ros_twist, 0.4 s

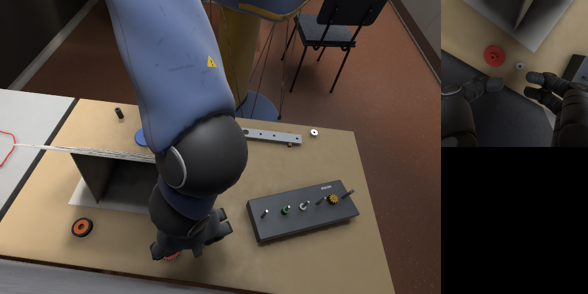R 383 -1013 937, 0 0 -100, 50 87 0, 36, tips 0 -30 159, 15 29 160, -15 28 160. Base. Camera 464 -1059 1472, -29 45 -85, 80 59 4

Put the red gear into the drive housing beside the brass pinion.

twist: {linear: {x: -0.103, y: -0.078, z: -0.044}, angular: {x: 0.00, y: 0.00, z: 0.00}}
gripper: {position: 0.036}
thumb: {thumb_x: 0.000, thumb_y: 0.000, thumb_z: 0.000}
index: {index_x: 0.000, index_y: 0.000, index_z: 0.000}
middle: {middle_x: 0.000, middle_y: 0.000, middle_z: 0.000}
cmd_vel: {linear: {x: 0.000, y: 0.000}, angular: {z: 0.000}}
